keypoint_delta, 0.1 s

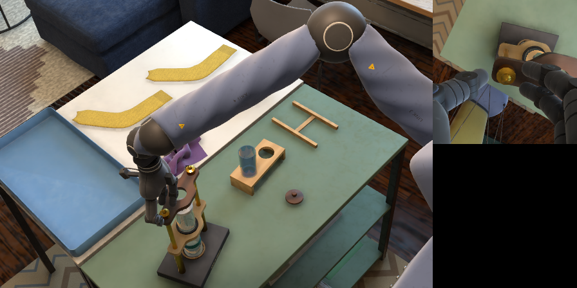R -282 1235 913, -1 100 0, 26 0 97, 41, tips 0 -33 177, 15 31 178, -15 31 178. Camera 1576, -8 73 67, 99 11 0

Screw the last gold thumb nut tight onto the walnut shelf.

R500500500501500504498500495t500504500i500497500m500497500
